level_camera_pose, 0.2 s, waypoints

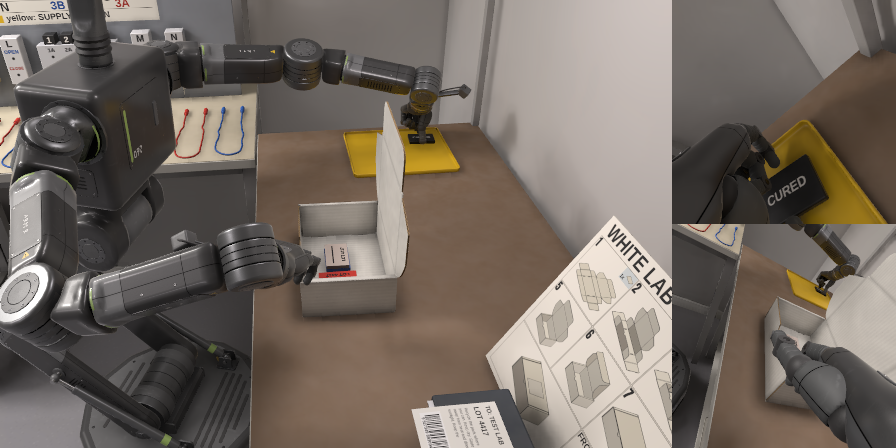R -105 599 699, -6 98 17, 29 -14 95, 0, tips 65 95 80, 23 80 105, 5 84 111, -13 78 106, -32 69 91. L 223 711 1483, 0 100 1, 3 1 -100, 33, tips 15 -13 111, 15 -80 111, 6 -44 75, -10 -40 66, -21 -40 60. Base. Camera 720, -1 56 83, 100 1 0
R474650425494598517529486595000t500500500i500500500m500500500r500500500l500500500 L556678621500600501503501400033t500500500i500500500m500500500r500500500l500500500 B500500500

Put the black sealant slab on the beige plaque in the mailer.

Ri500501500m500500499r499501500 L556679621500600502503502400019t502489496i502510497l499500500
